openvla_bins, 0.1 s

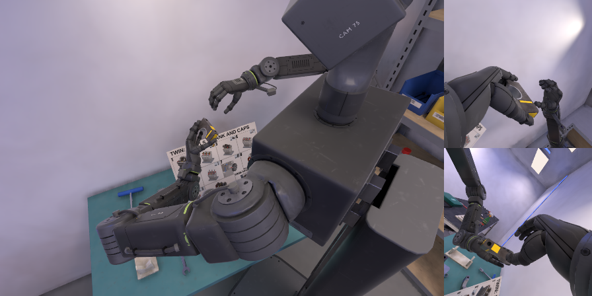R -4 -129 784, -51 78 37, -71 -14 -69, 39, tips 13 14 104, 18 65 105, 3 65 105, -10 66 102, -23 68 92. L -53 -53 807, 71 -69 -13, 56 67 -49, 81, tips 10 4 104, 18 -89 104, 3 -97 103, -11 -95 99, -23 -84 88. Base. Camera 976, -4 -70 -72

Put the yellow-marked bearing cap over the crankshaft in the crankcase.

127 130 129 128 127 129 123 128 128 128 128 128 128 128 128 128 128 128 128 128 128 128 128 128 128 128 128 128 221 128 128 128 128 128 128 128 128 128 128 128 128 128 128 128 128 128 128
